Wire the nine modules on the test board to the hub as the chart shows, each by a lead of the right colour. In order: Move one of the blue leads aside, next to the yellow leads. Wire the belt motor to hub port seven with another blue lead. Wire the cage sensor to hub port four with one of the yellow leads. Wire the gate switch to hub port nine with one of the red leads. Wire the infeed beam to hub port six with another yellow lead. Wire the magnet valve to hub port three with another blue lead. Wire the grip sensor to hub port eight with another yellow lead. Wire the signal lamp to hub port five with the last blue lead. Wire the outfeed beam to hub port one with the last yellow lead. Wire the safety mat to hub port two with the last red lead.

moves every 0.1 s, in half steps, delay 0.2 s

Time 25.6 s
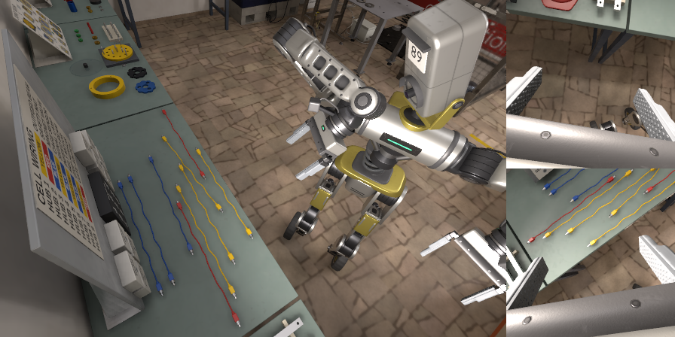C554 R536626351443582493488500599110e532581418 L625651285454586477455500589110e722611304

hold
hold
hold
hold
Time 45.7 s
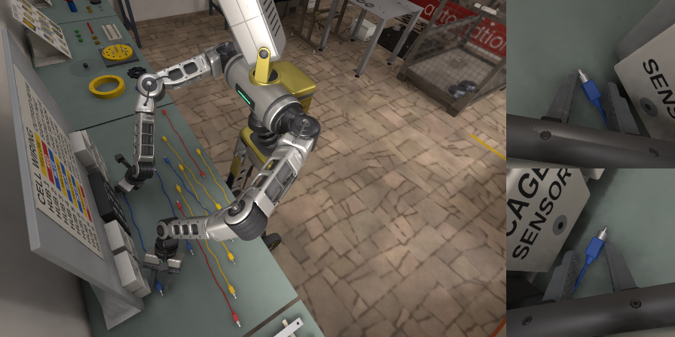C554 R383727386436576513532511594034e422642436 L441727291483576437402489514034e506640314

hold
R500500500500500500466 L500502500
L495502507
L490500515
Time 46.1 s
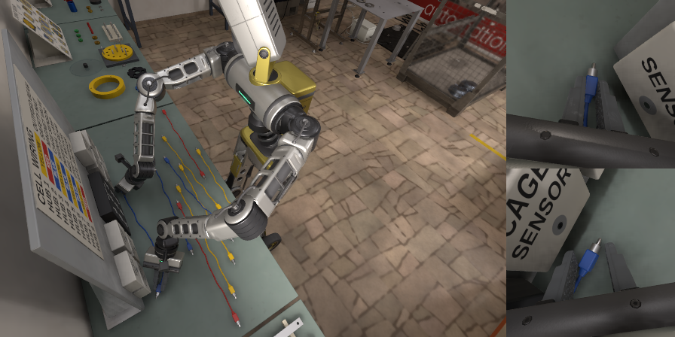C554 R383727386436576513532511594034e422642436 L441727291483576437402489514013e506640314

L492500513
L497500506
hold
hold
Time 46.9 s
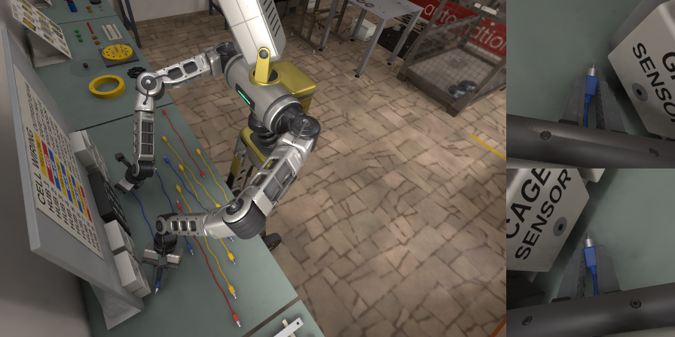C554 R383725386436576513532511594014e421642437 L440725294483576437402489514013e505640315

R512400526502482500500 L499416550496518497500
R507400533504474503500 L491424563496526497500
R502412541506466503500 L483442574496534497500
R497432546506464503500 L476466581496536497500e484468512
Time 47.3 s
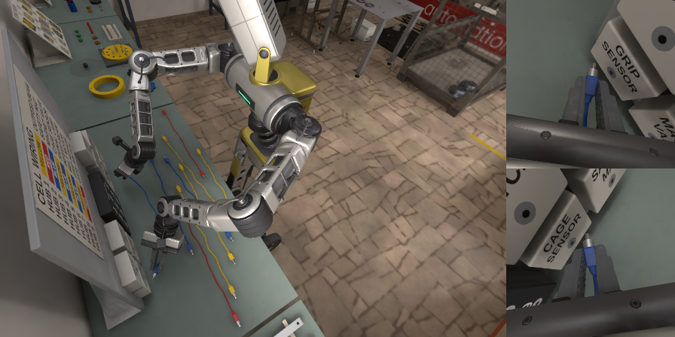C554 R386706391435575507522510597014e416628446 L440709303477575438403490524013e508630312

R493458547504462503500e492468596 L472496583494538497500
R489480547506462501500e494494598 L468518580495538495500
R487490547506462501500e498514599 L468530580497538495500
R487492545504462503500e505516600 L468534580496538497500
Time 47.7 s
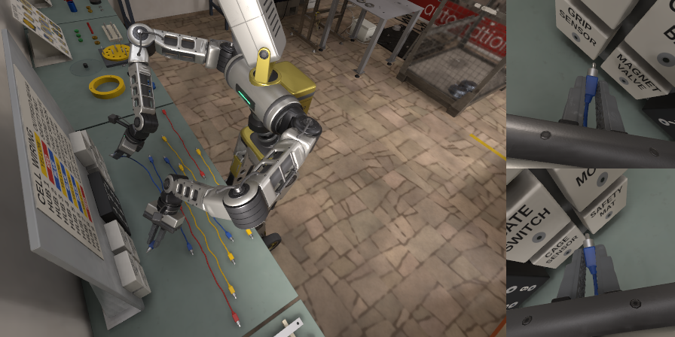C554 R385694401433574491494507600014e414616464 L434704321462574444414494550013e505624314

R487494545504462503500e513518601 L466534580496538497500
R482494540504462503500e519518590 L461532575496538497500
R468496526504464503500e518516569 L449532559496536497500
R458498512504468503500e514514544 L441532542496532497500
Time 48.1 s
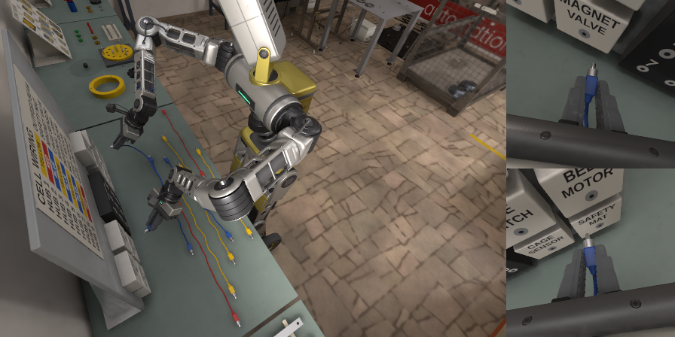C554 R382692411437574475466503594014e415619486 L427711338450573454431498572013e496627320

R459500502504478503500e507512523 L446524524498522500500
R468500497e501506506 L460514512500512500500
R482500497500498500500e499498496 L481506503
L496502499
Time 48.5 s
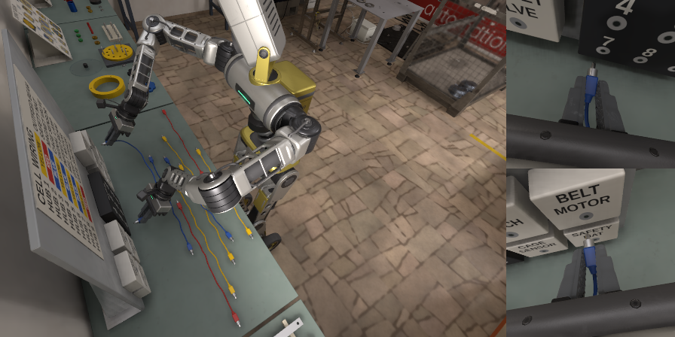C554 R374692413442573464448500585014e417622497 L415716346442573464447500585013e489632327

hold
hold
hold
R493500495 L492500497
R485500490 L485500492
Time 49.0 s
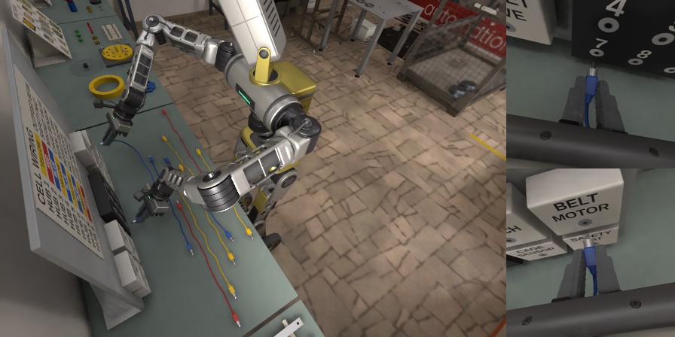C554 R373692413442573464448500585014e417621497 L414717346442573464448500585013e489633328

R483502489 L483500491
R483500489500498500500 L483500491
R485500490 L485500492
R485500492 L485500490
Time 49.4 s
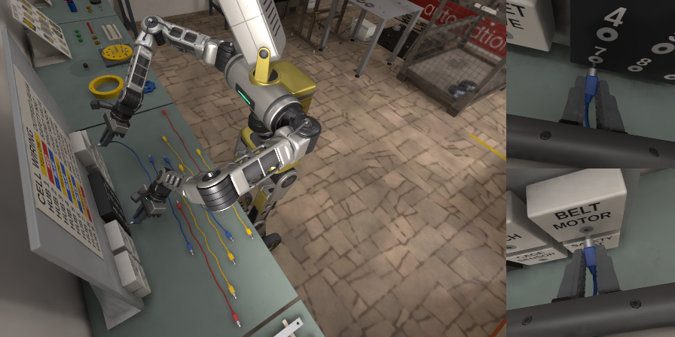C554 R370692411442573464448500585014e417621495 L411717345442573464448500585013e488633329

R483500489500500502500 L481500489
R480500487 L480500487
R476500484 L476500484
R474500484 L472502482
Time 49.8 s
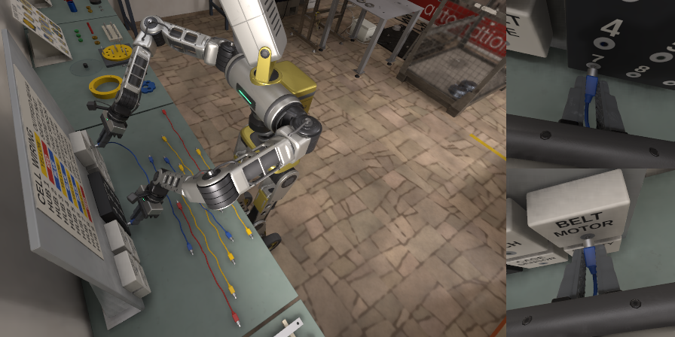C554 R368692410443574464447500585014e416621493 L410717344443574465447500585013e487633330

R480500487
hold
hold
R489500492 L489502492
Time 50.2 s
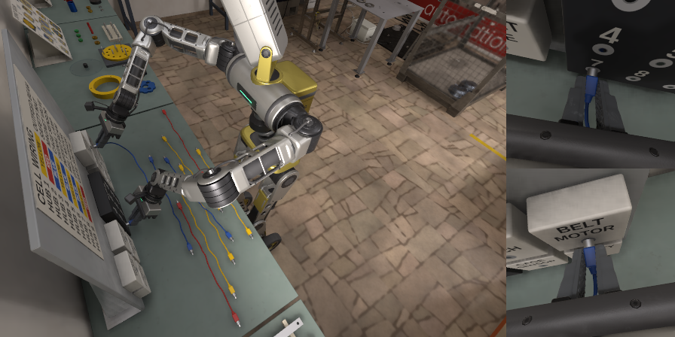C554 R368692409443575465447500585014e416621491 L409717344443575465448500585013e487633330

R498500498497500504512 L498502498499500504512
R500500500
L498502498
L502500502
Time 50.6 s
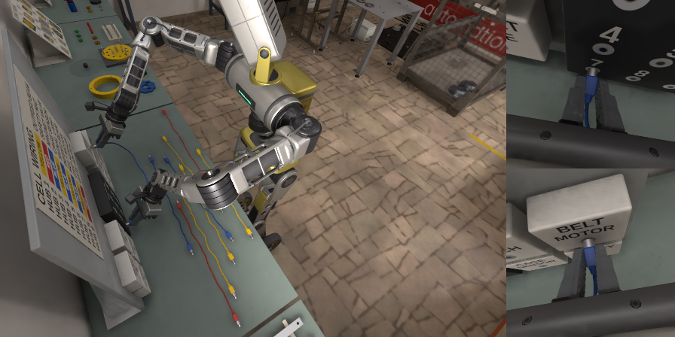C554 R367692409443574465447499585019e416621492 L409717343443574465448500585019e487633329

R502498500 L504496503
R509488505 L509488505
R517478511 L515478508
R515470508 L515476508
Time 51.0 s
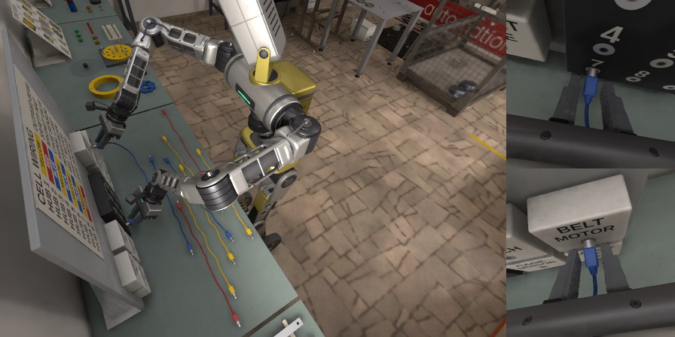C554 R367692409442573465447500585026e416621492 L409717343442574465448500585025e487633329

R511466506 L511476506
R516446504 L514464500
R524422504500502500500e515464522 L527448498500498500500
R540412504500512498500e513458510 L544434488500486500500
